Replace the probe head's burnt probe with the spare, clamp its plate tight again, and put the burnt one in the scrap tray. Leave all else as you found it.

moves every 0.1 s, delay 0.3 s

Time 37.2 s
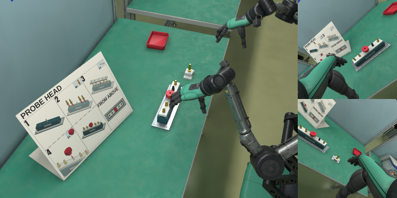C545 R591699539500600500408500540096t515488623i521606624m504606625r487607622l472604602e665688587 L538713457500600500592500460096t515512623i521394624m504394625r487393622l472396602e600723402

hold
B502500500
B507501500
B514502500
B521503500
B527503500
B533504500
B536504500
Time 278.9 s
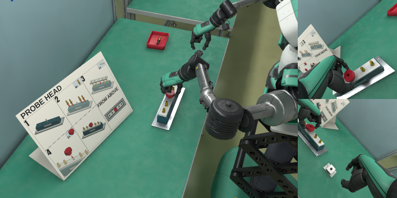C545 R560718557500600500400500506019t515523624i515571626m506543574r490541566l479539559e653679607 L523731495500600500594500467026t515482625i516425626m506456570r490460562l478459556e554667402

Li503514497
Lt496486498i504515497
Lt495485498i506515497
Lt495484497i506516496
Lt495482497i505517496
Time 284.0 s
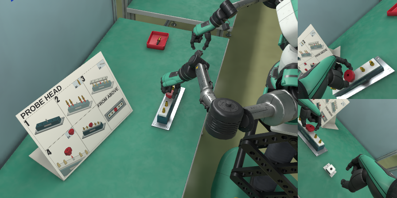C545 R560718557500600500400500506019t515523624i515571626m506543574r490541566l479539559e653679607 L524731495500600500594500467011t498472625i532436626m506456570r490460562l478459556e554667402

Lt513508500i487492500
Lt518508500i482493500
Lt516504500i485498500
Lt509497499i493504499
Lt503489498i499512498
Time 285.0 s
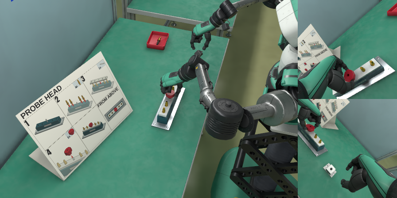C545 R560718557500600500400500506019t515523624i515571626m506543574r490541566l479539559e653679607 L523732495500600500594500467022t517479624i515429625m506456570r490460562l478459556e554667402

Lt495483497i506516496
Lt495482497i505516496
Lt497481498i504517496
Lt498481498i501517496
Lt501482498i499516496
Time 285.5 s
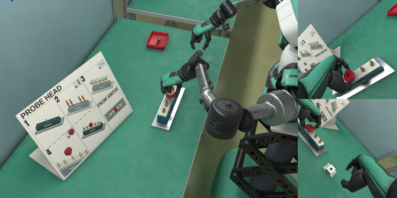C545 R560718557500600500400500506019t515523624i515571626m506543574r490541566l479539559e653679607 L523731495500600500594500467018t506477624i524431625m506456570r490460562l478459556e554667402

Lt497497500i503502500
Lt496501500i504499500
Lt496502500i503498500
Lt501504500i498495500
Lt510508500i491492500
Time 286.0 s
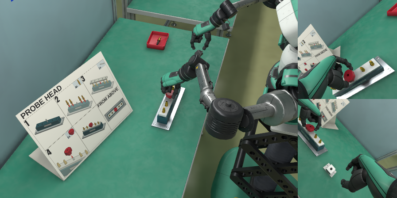C545 R560718557500600500400500506019t515523624i515571626m506543574r490541566l479539559e653679607 L523731495500600500594500467013t497473624i534435625m506456570r490460562l478459556e554667402

Lt518509500i484492500
Lt518506500i483495500
Lt511500500i489501500
Lt505491499i497509499
Lt502485498i501515498
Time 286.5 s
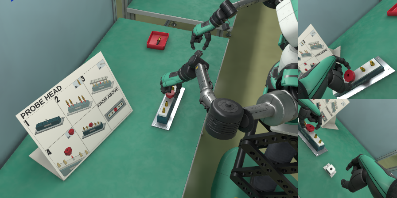C545 R560718557500600500400500506019t515523624i515571626m506543574r490541566l479539559e653679607 L523731495500600500594500467025t509481625i522426625m506456570r490460562l478459556e554667402

Lt498485497i502515497
Lt497486497
Lt496486497i503514497
Lt496485497i505515496
Lt495484497i506515496
Lt495483497i506516496
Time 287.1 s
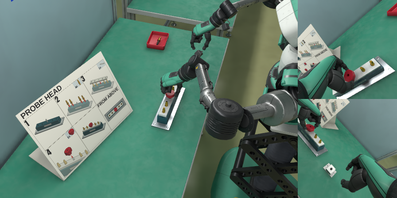C545 R560718557500600500400500506019t515523624i515571626m506543574r490541566l479539559e653679607 L523731495500600500594500467021t515478625i515429625m506456570r490460562l478459556e554667402

Lt495482497i504516496
Lt497481498i502517496
Lt499481498i500517496
Lt496496500i504504500
Lt496499500i504501500
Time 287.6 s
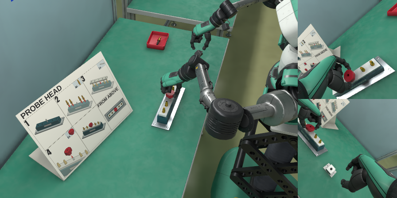C545 R560718557500600500400500506019t515523624i515571626m506543574r490541566l479539559e653679607 L523731495500600500594500467018t505476624i526432625m506456570r490460562l478459556e554667402

Lt496501500i504499500
Lt499503500i501497500
Lt507507500i494493500
Lt515509500i485491500
Lt519507500i482493500
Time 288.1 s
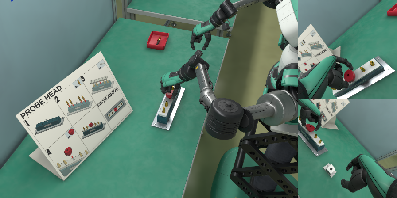C545 R560718557500600500400500506019t515523624i515571626m506543574r490541566l479539559e653679607 L523731495500600500594500467013t495473624i535435625m506456570r490460562l478459556e554667402

Lt514502500i486499500
Lt507495499i494506499
Lt503487498i500513498
Lt501485497i502515497
L500500500t497486497i502514497
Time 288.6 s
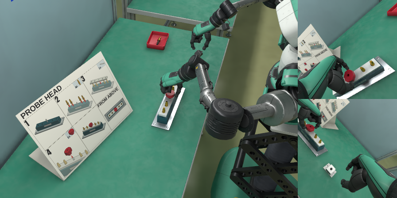C545 R560718557500600500400500506019t515523624i515571626m506543574r490541566l479539559e653679607 L523731495500600500594500467026t515482625i516425626m506456570r490460562l478459556e554667402

Li503514497
Lt495486498i504514497
Lt495485498i506515497
Lt495484498i506515497
Lt495482497i505516496
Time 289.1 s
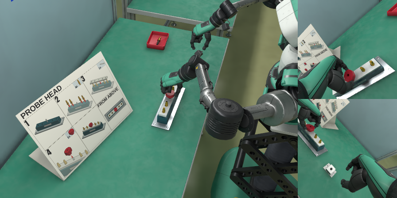C545 R560718557500600500400500506019t515523624i515571626m506543574r490541566l479539559e653679607 L523732495500600500594500467021t515478624i515430625m506456570r490460562l478459556e554667402

Lt497481498i503517496
Lt499481498i501517496
Li499516496
Lt497498500i504502500
Lt496502500i504498500
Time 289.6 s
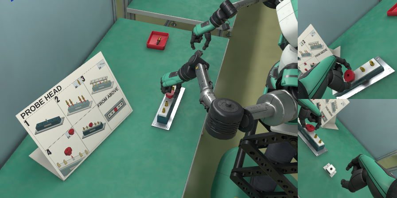C545 R560718557500600500400500506019t515523624i515571626m506543574r490541566l479539559e653679607 L524731495500600500594500467014t501474624i529434625m506456570r490460562l478459556e554667402

Lt497503500i502497500
Lt503505500i497494500
Lt512508500i489492500
Lt518508500i483492500
Lt517506500i484495500
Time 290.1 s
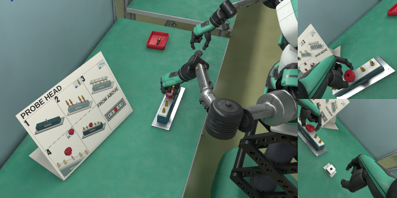C545 R560718557500600500400500506019t515523624i515571626m506543574r490541566l479539559e653679607 L523732495500600500594500467014t495474624i535434625m506456570r490460562l478459556e554667402

Lt510498499i491503499
Lt504490499i498511499
Lt501485498i501515498
Lt497485497i502515497
hold
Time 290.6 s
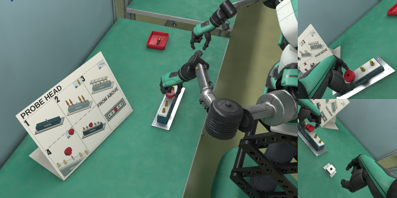C545 R560718557500600500400500506019t515523624i515571626m506543574r490541566l479539559e653679607 L523732495500600500594500467026t516482624i515426625m506456570r490460562l478459556e554667402

Lt496485497i504515496
Lt495485497i505515496
Lt495484497i506515496
Lt495482498i505516497
Lt497481498i504516496
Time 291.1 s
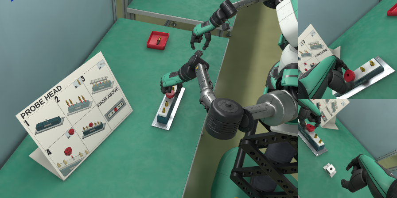C545 R560718557500600500400500506019t515523624i515571626m506543574r490541566l479539559e653679607 L523732495500600500594500467021t514479624i516430625m506456570r490460562l478459556e554667402

Lt498481498i502517496
Lt501481498
Lt496497500i503503500
Lt496500500i504500500
Lt496502500i504498500
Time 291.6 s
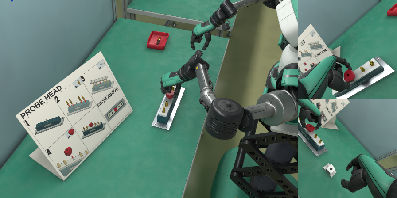C545 R560718557500600500400500506019t515523624i515571626m506543574r490541566l479539559e653679607 L524732495500600500594500467014t501474624i529434625m506456570r490460562l478459556e554667402

Lt500503500i500496500
Lt508507500i492493500
L501500500t516508500i484492500
Lt518507500i482494500
Lt513501500i488500500
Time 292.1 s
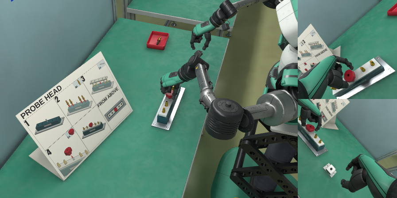C545 R560718557500600500400500506019t515523624i515571626m506543574r490541566l479539559e653679607 L523732495500600500594500467015t495474624i535433625m506456570r490460562l478459556e554667402

Lt507493499i496507499
Lt502486498i501514498
Lt501485497i502515497
Lt497486497
Lt496486497i503514497
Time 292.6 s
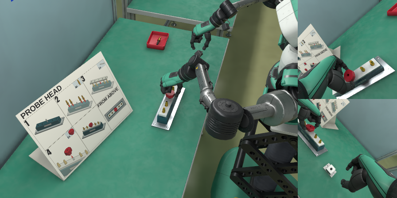C545 R560718557500600500400500506019t515523624i515571626m506543574r490541566l479539559e653679607 L523732495500600500594500467023t517480625i515428625m506456570r490460562l478459556e554667402

Lt495486497i504515496
Lt495485497i506515496
Lt495484497i506516496
Lt495482498i505516497
Lt497481498i503517496
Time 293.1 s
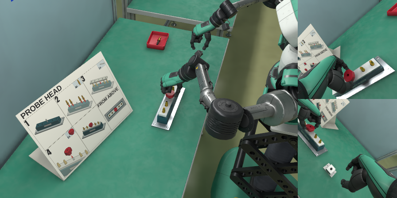C545 R560718557500600500400500506019t515523624i515571626m506543574r490541566l479539559e653679607 L524732495500600500594500467020t512478624i518430625m506456570r490460562l478459556e554667402

Lt499481498i500517496
Li498516496
Lt496498500i503502500
Lt495501500i504498500
Lt498503500i502497500
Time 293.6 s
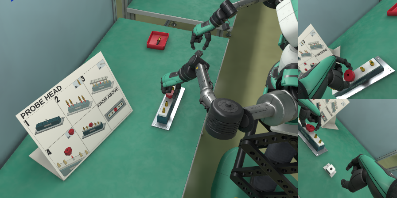C545 R560718557500600500400500506019t515523624i515571626m506543574r490541566l479539559e653679607 L524732495500600500594500467013t499473624i531435625m506456570r490460562l478459556e554667402

Lt505506500i496494500
Lt513509500i487492500
Lt519508500i482493500
Lt516504500i485497500
Lt509496499i493504499
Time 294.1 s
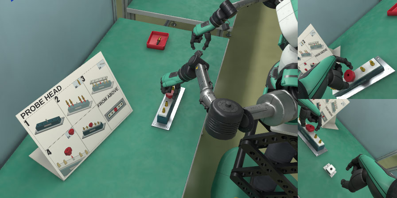C545 R560718557500600500400500506019t515523624i515571626m506543574r490541566l479539559e653679607 L523732495500600500594500467021t502478625i529429626m506456570r490460562l478459556e554667402

Lt503489498i499512498
Lt500485497i501515497
Lt497486498i502514498
hold
Lt496486498i504514497
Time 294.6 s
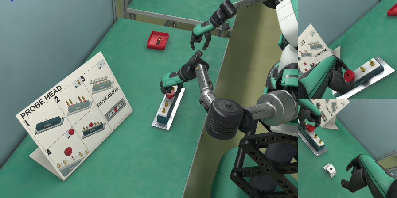C545 R560718557500600500400500506019t515523624i515571626m506543574r490541566l479539559e653679607 L523732495500600500594500467021t517479624i515429625m506456570r490460562l478459556e554667402

Lt495485497i505515496
Lt494484497i506516496
Lt495483497i505516496
Lt496482498i503517496
Lt498481498i501517496
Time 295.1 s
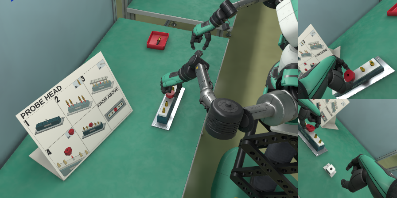C545 R560718557500600500400500506019t515523624i515571626m506543574r490541566l479539559e653679607 L523732495500600500594500467020t511478624i520430626m506456570r490460562l478459556e554667402

Li499517496
Lt496497500i504503500
Lt495501500i504499500
Lt496502500i503498500
Lt502505500i499495500
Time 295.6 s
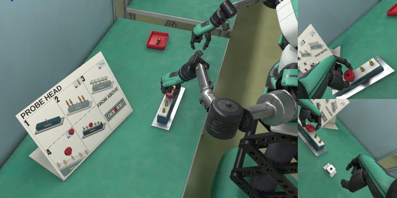C545 R560718557500600500400500506019t515523624i515571626m506543574r490541566l479539559e653679607 L524732495500600500594500467011t498472624i532436626m506456570r490460562l478459556e554667402

Lt510508500i491492500
Lt517508500i483492500
Lt518506500i483495500
Lt512500499i490501499
Lt505492499i497509499
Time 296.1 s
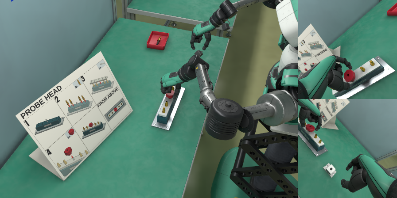C545 R560718557500600500400500506019t515523624i515571626m506543574r490541566l479539559e653679607 L523732495500600500594500467022t502479625i528428626m506456570r490460562l478459556e554667402

Lt501485498i501515498
Lt497485497i502515497
Li502515497
Lt496486497i503515496
Lt496486497i504515496
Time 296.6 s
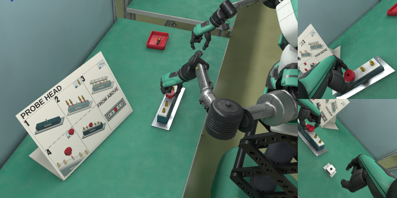C545 R560718557500600500400500506019t515523624i515571626m506543574r490541566l479539559e653679607 L523732495500600500594500467022t517479624i515429626m506456570r490460562l478459556e554667402

Lt495485497i505515496
Lt495483497i505516496
Lt496482498i505516496
Lt497482498i503517496
Lt500482498i501517496
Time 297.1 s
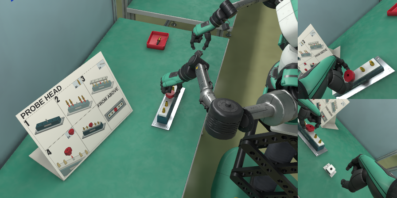C545 R560718557500600500400500506019t515523624i515571626m506543574r490541566l479539559e653679607 L523732495500600500594500467020t508478624i522430625m506456570r490460562l478459556e554667402

Lt496497500i503503500
Lt497500500i503500500
Lt496502500i503498500
Lt499503500i501497500
Lt506506500i494494500
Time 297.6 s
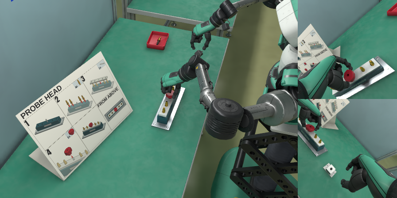C545 R560718557500600500400500506019t515523624i515571626m506543574r490541566l479539559e653679607 L524732495500600500594500467014t499474624i532434626m506456570r490460562l478459556e554667402

Lt514507500i487493500
Lt517506500i483495500
L500500500t513502500i488499500
Lt507495499i495506499
Lt503487498i500513498
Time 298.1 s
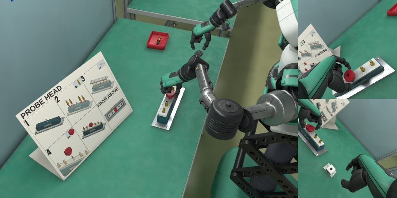C545 R560718557500600500400500506019t515523624i515571626m506543574r490541566l479539559e653679607 L523732495500600500594500467024t507480625i523427626m506456570r490460562l478459556e554667402

Lt501484497i502515497
Lt498486498
Li502514497
Lt497487497
Li502514497
Lt497486497i503514497
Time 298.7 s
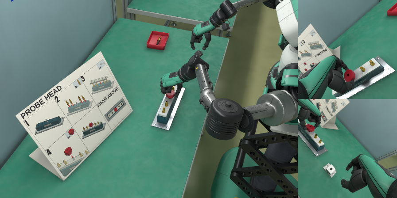C545 R560718557500600500400500506019t515523624i515571626m506543574r490541566l479539559e653679607 L523732495500600500594500467021t516478624i515430625m506456570r490460562l478459556e554667402

hold
Li503514497
Lt498486498
hold
Lt500501500i501499500
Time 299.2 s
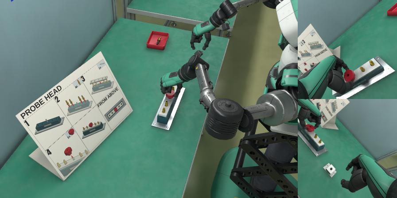C545 R560718557500600500400500506019t515523624i515571626m506543574r490541566l479539559e653679607 L523732495500600500594500467021t513478624i517430625m506456570r490460562l478459556e554667402

Lt500504500i501496500
Lt500504500i500496500
Lt501503500i498497500
Lt504502500i497498500
Lt505501500i495499500
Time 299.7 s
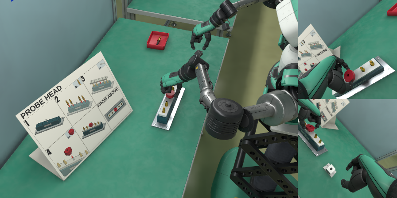C545 R560718557500600500400500506019t515523624i515571626m506543574r490541566l479539559e653679607 L523732495500600500594500467023t511480625i520428626m506456570r490460562l478459556e554667402

Lt505500500
Lt503495499i498505499
Lt501489499i501511499
Lt500484498i502516498
Lt497485497i502515497
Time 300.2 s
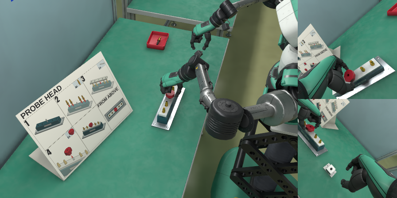C545 R560718557500600500400500506019t515523624i515571626m506543574r490541566l479539559e653679607 L523732495500600500594500467028t516483625i514425626m506456570r490460562l478459556e554667402

Lt497486497
hold
hold
Lt498486497
hold
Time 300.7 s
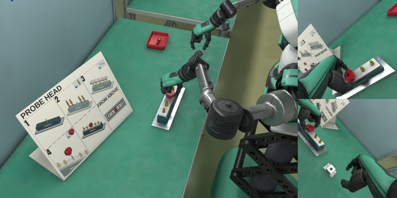C545 R560718557500600500400500506019t515523624i515571626m506543574r490541566l479539559e653679607 L523732495500600500594500467021t516479624i514429626m506456570r490460562l478459556e554667402

hold
Li503514497
hold
Lt502486498i502513497
Lt502493499i500507498
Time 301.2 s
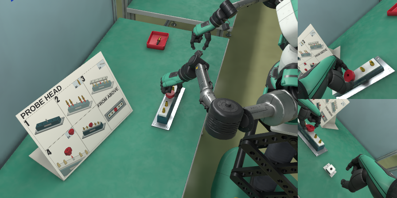C545 R560718557500600500400500506019t515523624i515571626m506543574r490541566l479539559e653679607 L523732495500600500594500467021t515479624i515429625m506456570r490460562l478459556e554667402

Lt501501500i499499500
Lt501504500i499496500
hold
Li500498500
hold
hold
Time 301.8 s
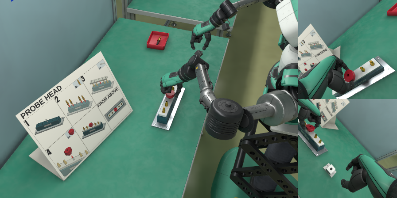C545 R560718557500600500400500506019t515523624i515571626m506543574r490541566l479539559e653679607 L523732495500600500594500467024t515481625i515427626m506456570r490460562l478459556e554667402

hold
Li500499500m500500503r500500502l500501501
Lm500501504l500500502
Lt500497500i500502500r500500503l501502503
Lt500494500i500505500m500500501
Li500505500
Lt499500500i500506500
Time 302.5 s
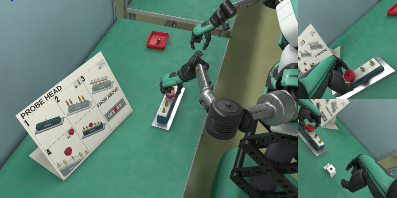C545 R560718557500600500400500506019t515523624i515571626m506543574r490541566l479539559e653679607 L523732495500600500594500467027t515483625i515425626m506457574r490460564l478460558e554667402

Lt500497499i500503499
Lt500492498i501507498m500500499r500500499l500499499
Lt500487497i501511497m500500497r500500497l501500497
Li501511498l501500497
Lm500500497r500500497l501500497
Lm500500497r500500497l500500497
Lm500500497
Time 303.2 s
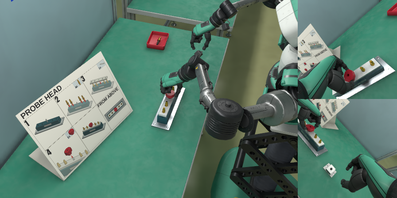C545 R560718557500600500400500506019t515523624i515571626m506543574r490541566l479539559e653679607 L523732495500600500594500467021t515479624i515429625m506457572r490460564l479461557e554667402

Lm500500497r500500497l500500498
hold
Lm500500497r500499497l500499498
hold
Lm500500497
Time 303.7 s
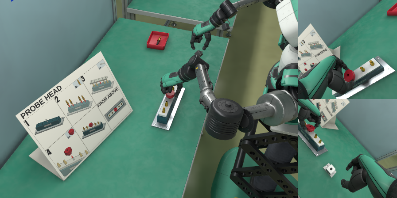C545 R560718557500600500400500506019t515523624i515571626m506543574r490541566l479539559e653679607 L523732495500600500594500467021t515479624i515429625m506456567r490460559l479461554e554667402

Lm500499498r500499499l500499499
hold
hold
Lm500499499r499499499l500499499
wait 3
Lt501492498i501508498m500500501r500500501l500500501
Lt500503500i500497500m500500502r500501502
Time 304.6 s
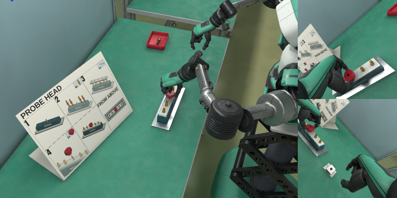C545 R560718557500600500400500506019t515523624i515571626m506543574r490541566l479539559e653679607 L523732495500600500594500467022t515479624i515429625m506455562r490458556l478458551e554667402

Lt500505500i500495500m500500503r500501502l500501502
Li499496500r500501502l501501502
Lt502502500m500501502r500500502
Lm500501502r500500502l501500501
Lt502499500i500501500l500500501
Lt501495500i500505500r500500501l500500501
Lt500489499i501511499m500500501r500500501
Lt500485498i502515498r500500501l501500501
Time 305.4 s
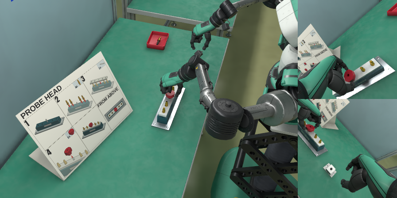C545 R560718557500600500400500506019t515523624i515571626m506543574r490541566l479539559e653679607 L523732495500600500594500467028t517483624i514425625m506456567r490459560l478459554e554667402

Lt496486497i502514497r500500501
Lm500499501
Lt495487497i504514497
Lt495486498i506514497
Lt494485497i506515496m500500501
